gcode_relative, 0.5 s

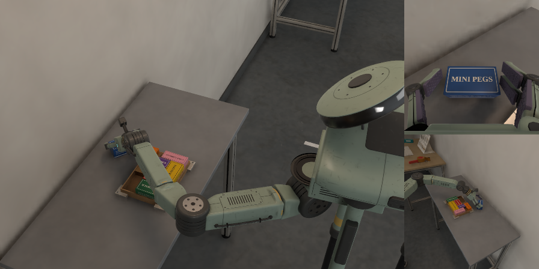R 932 -169 48, 55 -55 -63, -70 -72 1, 102. Camera 203 1093 1404, 23 -70 -68, -95 -31 0

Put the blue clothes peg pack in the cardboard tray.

G91 G1 X-0.3 Y0.4 Z-0.3 A0.0 B0.0 C0.0 S88.1
